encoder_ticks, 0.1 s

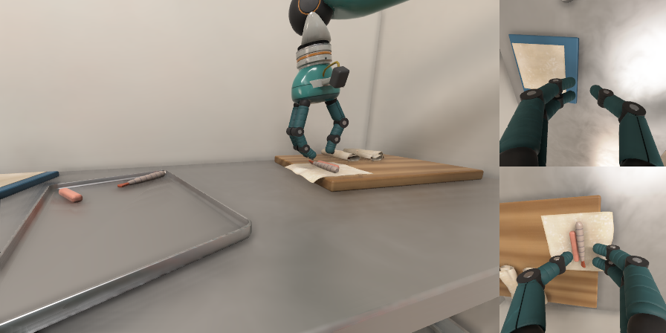R joints 131 77 -101 105 103 -86 -34, 508 -277 912, -1 -15 -99, 8 98 -15, 29, tips 0 -24 146, 12 23 147, -12 22 146. L joints 116 92 -79 113 97 -81 48, 507 308 936, 19 0 -98, -98 1 -19, 21, tips 0 20 145, 12 -19 146, -12 -18 147. Torso joints 380. Base. Head -18 12. Camera 183 -29 957, 93 -30 -21, -31 -95 0
3540,2926,903,3239,3215,1073,1663,29,0,-24,146,12,23,147,-12,22,146,3364,3096,1151,3338,3151,1124,2589,21,0,20,145,12,-19,146,-12,-18,147,380,0,0,2048,1844,2184

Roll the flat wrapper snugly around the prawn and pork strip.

3540,2924,903,3239,3215,1071,1665,28,0,-22,146,12,21,147,-12,20,146,3364,3096,1151,3338,3151,1124,2589,22,0,20,145,12,-19,146,-12,-18,146,380,0,0,2048,1844,2184
